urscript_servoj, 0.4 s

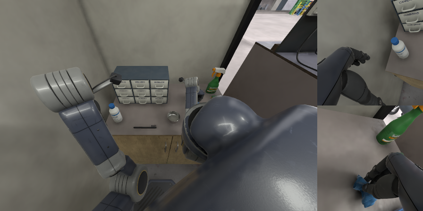R joints 64 31 -11 84 -19 -87 40, 308 -657 37, -1 1 -100, -11 -99 -1, 0, tips 16 38 126, 21 54 126, 3 50 127, -13 47 121, -28 49 109. L joints -65 63 22 99 -54 -115 7, 424 -62 281, 0 0 -100, -100 0 0, 96, tips 15 12 123, 21 -106 124, 4 -106 125, -13 -107 122, -28 -104 102. Torso joints 572. Head -45 48. Camera 89 -59 612, 47 -47 -75, -71 -71 0
servoj([1.1131, 0.5436, -0.1991, 1.4589, -0.3299, -1.5154, 0.6986]) # right
rq_move(255) # right
set_thumb([0.016, 0.038, 0.126]) # right
set_index([0.021, 0.054, 0.126]) # right
set_middle([0.003, 0.050, 0.127]) # right
set_ring([-0.013, 0.047, 0.121]) # right
set_little([-0.028, 0.049, 0.109]) # right
servoj([-1.1431, 1.0916, 0.3829, 1.7198, -0.9414, -2.0156, 0.1237]) # left
rq_move(0) # left
set_thumb([0.015, 0.012, 0.123]) # left
set_index([0.021, -0.106, 0.124]) # left
set_middle([0.004, -0.106, 0.125]) # left
set_ring([-0.013, -0.107, 0.122]) # left
set_little([-0.028, -0.104, 0.102]) # left
set_torso([0.572])
set_head([-0.7840, 0.8388])

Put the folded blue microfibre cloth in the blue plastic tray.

servoj([1.1273, 0.5584, -0.1889, 1.5240, -0.2983, -1.5585, 0.6235]) # right
set_thumb([0.017, 0.058, 0.119]) # right
set_index([0.020, 0.043, 0.122]) # right
set_middle([0.004, 0.043, 0.123]) # right
set_little([-0.028, 0.048, 0.109]) # right
